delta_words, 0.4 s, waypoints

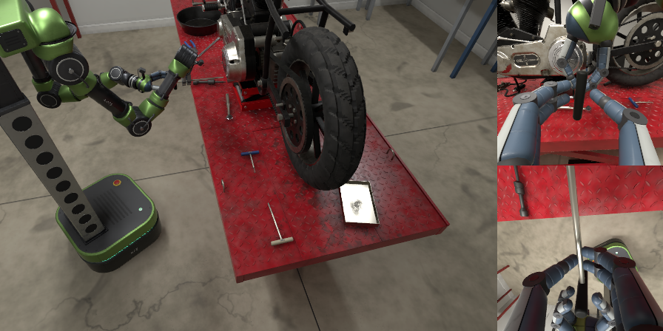R -278 928 1330, -11 97 24, 25 26 -93, 3, tips 0 -10 145, 12 10 146, -12 10 147. L -345 917 1311, 97 0 25, 25 16 -96, 28, tips 0 23 146, 12 -22 146, -12 -22 146. Base. Camera 1906, 2 76 65, 100 -2 0

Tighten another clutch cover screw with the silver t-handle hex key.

R right 0 close 3t500512495i500490495m500489495 L right 11 away 2 tipaway 0 close 1t500500500i500500500m500501500 B500500500
